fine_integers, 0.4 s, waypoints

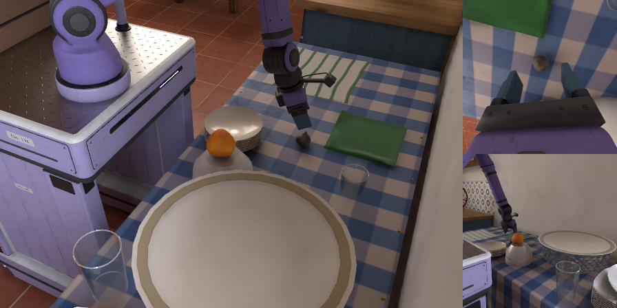R 750 144 106, 35 15 -92, 39 -92 0, 70. Camera 999 -834 821, -33 68 -65, 90 43 0
74990,14362,10551,-29448,-5897,-5867,6979

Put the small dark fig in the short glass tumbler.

76798,15376,2453,-29460,-5877,-5847,6979
